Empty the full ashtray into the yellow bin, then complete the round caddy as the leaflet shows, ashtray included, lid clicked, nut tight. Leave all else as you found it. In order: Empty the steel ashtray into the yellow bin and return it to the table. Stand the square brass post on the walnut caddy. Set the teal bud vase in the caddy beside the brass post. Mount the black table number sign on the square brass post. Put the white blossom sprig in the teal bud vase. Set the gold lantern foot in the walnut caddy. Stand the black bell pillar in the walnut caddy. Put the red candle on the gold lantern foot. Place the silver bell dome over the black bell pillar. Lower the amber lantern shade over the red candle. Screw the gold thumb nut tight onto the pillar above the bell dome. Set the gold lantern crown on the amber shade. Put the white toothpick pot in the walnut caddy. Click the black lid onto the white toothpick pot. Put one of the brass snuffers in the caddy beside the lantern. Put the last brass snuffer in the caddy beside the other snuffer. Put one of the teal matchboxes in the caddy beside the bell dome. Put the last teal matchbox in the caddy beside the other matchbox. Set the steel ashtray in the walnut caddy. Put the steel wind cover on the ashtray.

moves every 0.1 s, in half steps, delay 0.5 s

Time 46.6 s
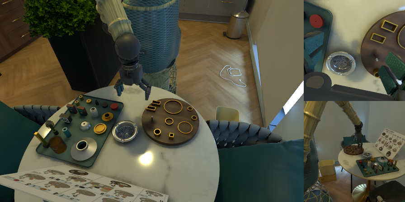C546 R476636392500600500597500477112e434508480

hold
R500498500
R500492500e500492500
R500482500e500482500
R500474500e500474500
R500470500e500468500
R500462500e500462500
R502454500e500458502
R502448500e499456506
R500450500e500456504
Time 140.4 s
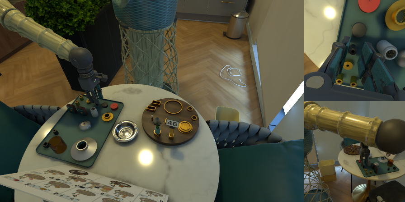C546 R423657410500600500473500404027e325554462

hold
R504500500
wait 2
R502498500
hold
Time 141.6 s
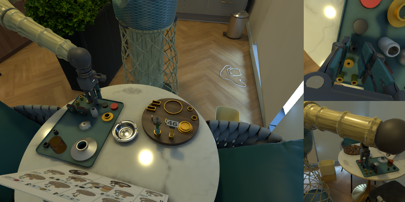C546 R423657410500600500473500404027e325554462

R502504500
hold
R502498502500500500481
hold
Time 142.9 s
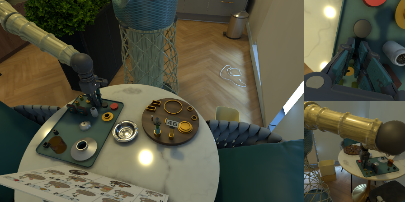C546 R423664410500600500473500404011e326555460

R548438478
R571452470
R588468462
R590484460
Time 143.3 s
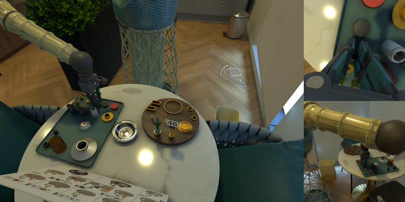C546 R424659410500600500473500404011e326554461

R592494458
R594498459500500500500e572524416
R598498459
R596500461
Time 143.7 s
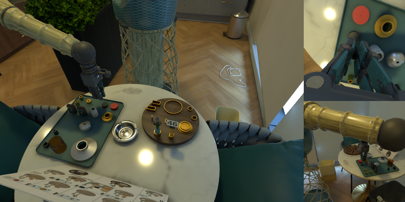C546 R435647405500600500473500404011e333555450

R594500460
R594500460
R594498459e582514439
R592498458e581516445
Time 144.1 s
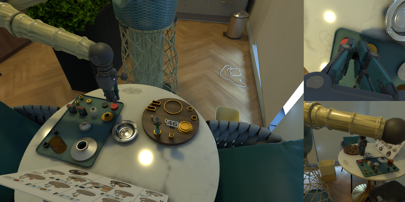C546 R455646396500600501473501404011e348559431

R582500465e574514455
R567500472e561512466
R548498478
R532498485
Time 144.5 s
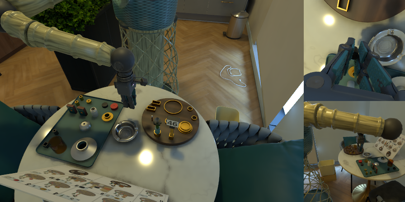C546 R476646387499600501473501404011e366561416

R517498494
hold
hold
hold
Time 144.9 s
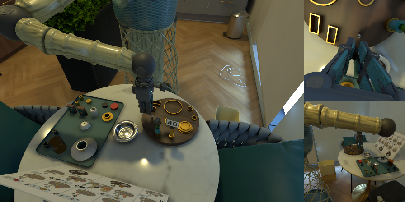C546 R492646379499600501473501404011e380563408

hold
hold
hold
R500500500
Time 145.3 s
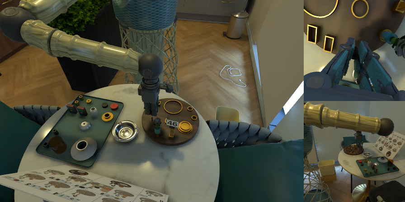C546 R495646378500600501473501404011e382563407

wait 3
R502504502
R502508502498500498500
R502512500
R502514500
R502512500
R500508500
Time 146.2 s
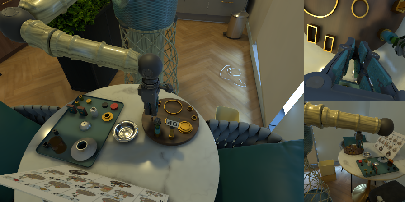C546 R495647378500600501473501404011e382564407

R500504502
R500504502
R502506502
R502506500
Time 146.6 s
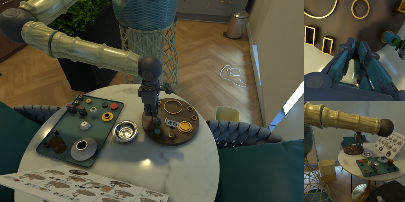C546 R495649378501600500473500404011e382565407

R500504500
hold
hold
hold
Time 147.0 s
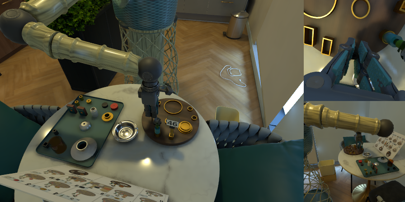C546 R495651378501600500473500404011e382565407

hold
R502506500
R500512500
R500522502
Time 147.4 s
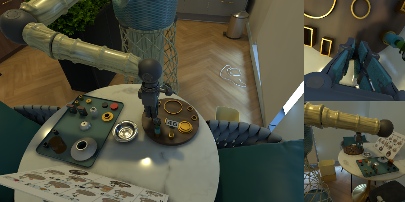C546 R495651378501600500473500404011e382565407

R500528500
R500530500
R500524500
R502516500
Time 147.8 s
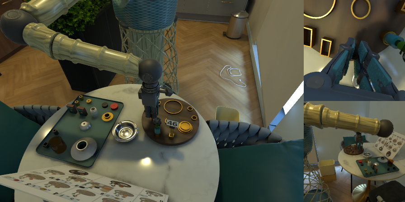C546 R495652378501600500473500404011e382566407

R500510500
R500504500
R500500500500500500510
Re500508502
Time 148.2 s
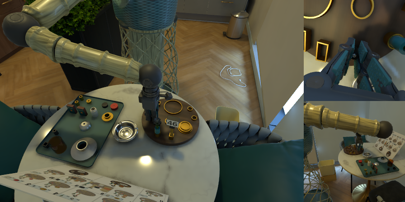C546 R495658378501600500473500404011e383568407

hold
hold
R502496500
R502484502
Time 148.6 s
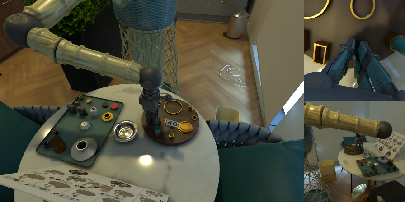C546 R495660378501600500473500404012e383569407

R500470502
R494454503
R485446507
R460462522
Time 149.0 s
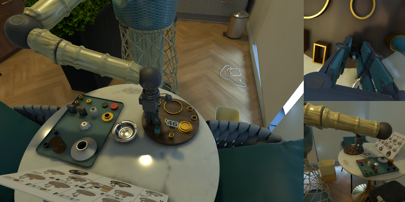C546 R495660378501600500473500404021e383570408

R430488538502500502528e432492538
R414508544
R409518546
R413524546
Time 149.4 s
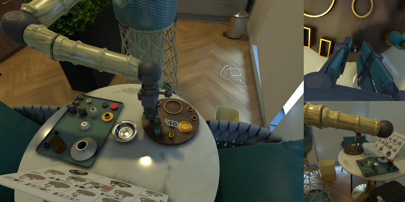C546 R494651379501600500473500404021e380565408

R415524546e426500559
R413524546e428500564
R414524544e432494564
R424522539e442494559
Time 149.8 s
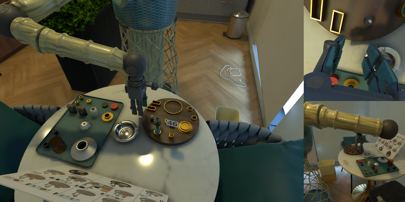C546 R477651388500600500473500404049e364563418

R437518532
R456512524
R470508515
R485504509
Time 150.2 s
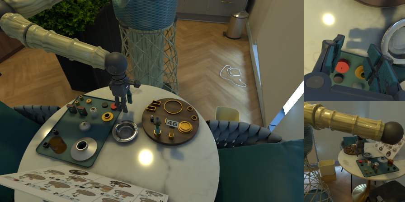C546 R458656397500600500473500404049e349562431

hold
hold
hold
hold
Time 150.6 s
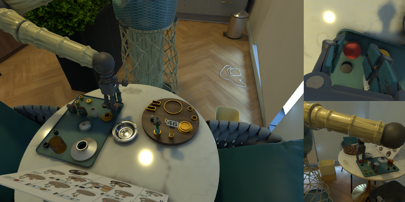C546 R447659403500600500473500404049e340561440

R500508500
R500518502500500502500
R502522502
R502518500
R500510500
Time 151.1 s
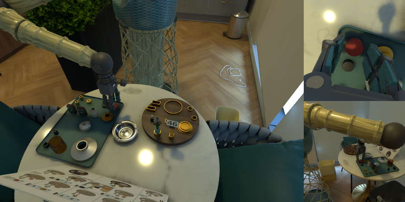C546 R447659403500600500473500404049e340561441

R500502500
hold
R502498500500500500481
hold
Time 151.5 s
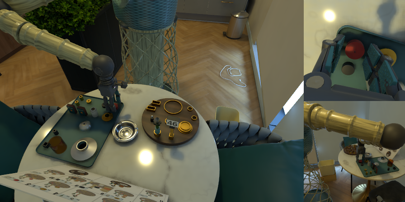C546 R447663403499600501473500404049e341562440

hold
R500500500
hold
hold
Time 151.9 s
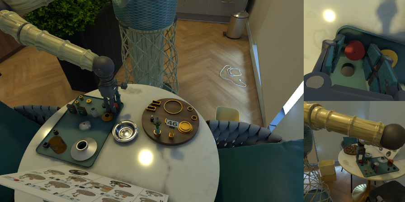C546 R447664403499600500473500404049e341562440

R500496500500500500490
R500484500
R504468498
R516450497500498500500e500492498
R533438495500496500500
R559448487500494500500
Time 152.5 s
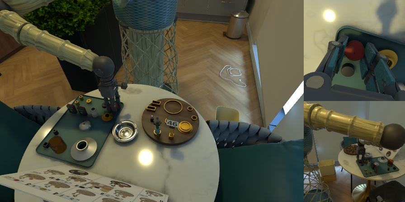C546 R447664403499600501473500404036e341562440

R586468480502492500500
R601488477502490502500
R603496475500488500500e581518427
R599500477498488500500e582522435
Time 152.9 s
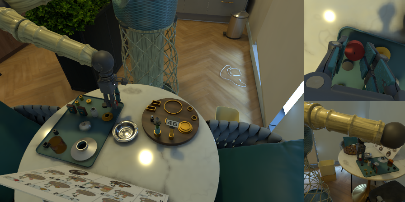C546 R450654403500600500475500403036e341560439

R601500477498488498500e586518438
R603500473500490498500e590512440
R603500471500490500500e592512444
R599500467498488500500e591512450
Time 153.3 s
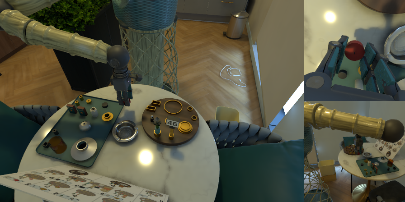C546 R470650398499600501482501402036e357561423

R596502463498488500500e588510456
R592504456498490498500e590506460
R591504450500490498500e588508466
R587506446500488500500e589510470
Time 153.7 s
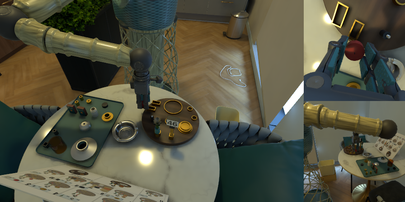C546 R489650393499600501489501401036e371564413

R584506441498488500500e587508474
R571506444498490500500
R557506451498492498500
R542504462498494498500
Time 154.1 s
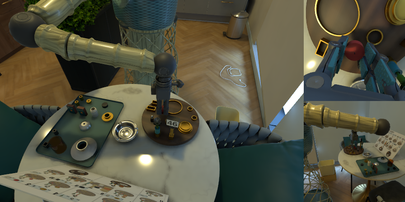C546 R510651384499600501497501400036e392566403

R526504474
R511500487
R502500496
hold
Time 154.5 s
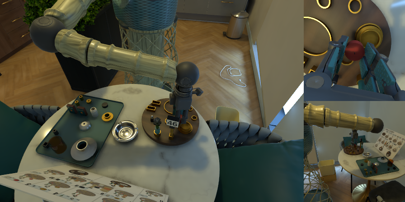C546 R528652370499600501506501400036e414568396

hold
R500502500
R498504500500500502500
R498506500
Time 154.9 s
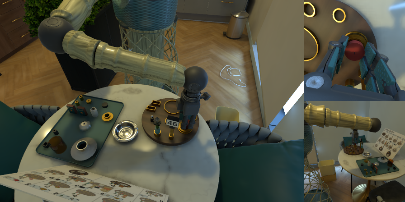C546 R532653367500600501507501400036e418568395

R500506500
R500506502
R500504502
R500504500
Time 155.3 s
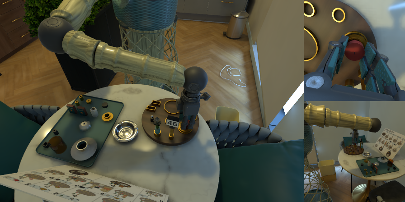C546 R532653367499600501507501400036e419568395

R500506500
R502508500
R502506500
R500502500
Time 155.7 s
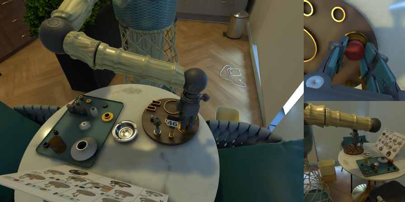C546 R531655367499600501507501400036e419568395

hold
hold
R500502500500500500510
R500502500500500500508
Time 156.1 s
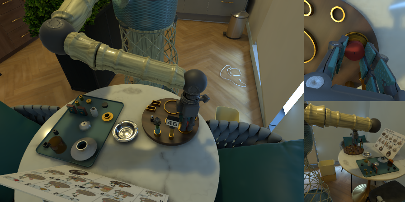C546 R532656367499600501507501400036e419569395

hold
hold
R500496500
R500482500
R500464500e494490499
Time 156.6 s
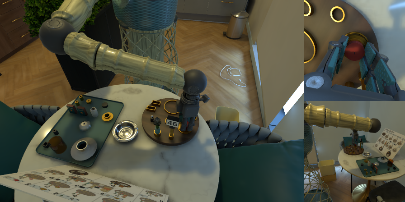C546 R531656367499600500507500400044e419569395

R502440502
R502422502
R502402500
R498394502500498500500e488450495
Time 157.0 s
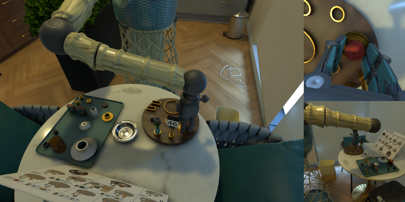C546 R531655367499600500507501400044e419569395

R486396503500494500500e480452498
R466412503502492502524e466456503
R433452504502484502500e439474512
R407496505500476500500e411496524
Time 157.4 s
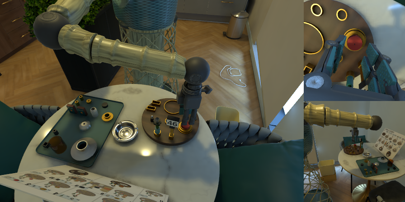C546 R531639367499600500507500400044e417561394

R395522504500472500500
R395532506502472500500
R399534507502474500500
R399534507500474500500e410508542
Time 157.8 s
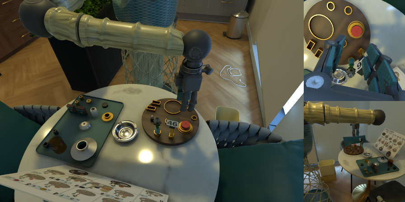C546 R524621368499600500515500401064e408552395

R397532509500474500500e411512546
R397534509502474502500e417508547
R397534507502474502500e421504549
R397534507500472500500e421506555
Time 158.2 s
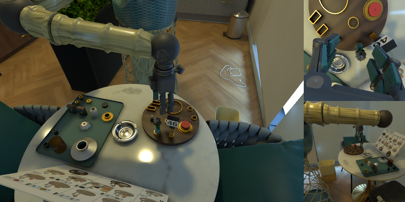C546 R501627369499600500535500406068e387553403

R397532507500472500500
R399532507500474500500
R399532507500474502500
R399532507500474502500e434500560
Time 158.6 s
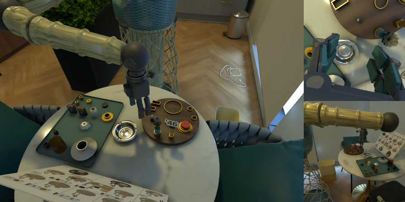C546 R479634370499600500553500415068e369554413

R397532507500474500500e438504563
R397532507502474500500e442498561
R397534509502472500500e446494561
R401534507500474500500e452500560
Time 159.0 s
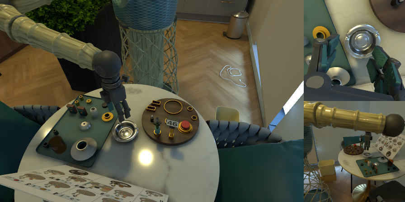C546 R456641372500600500569500428068e353554426

R411536508500476502500
R427536505500480502500
R454532502500488502500
R476526500500494500500
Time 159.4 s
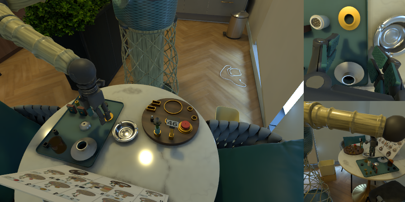C546 R434649373500600500583500444068e340554439

R492516501
R498504502
hold
R502498500
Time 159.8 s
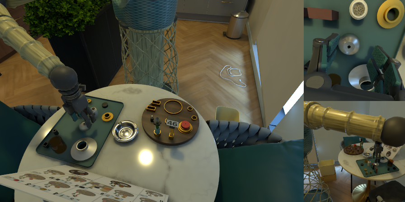C546 R418656374500600500590500456068e334554448

hold
hold
hold
R504498500
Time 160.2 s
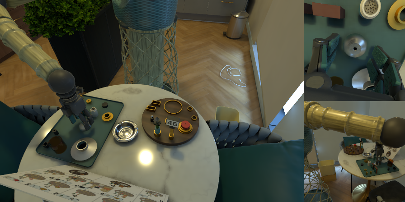C546 R416658374500600500590500457068e334555448

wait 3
R500516502
R500530502
R502536500
R502530500
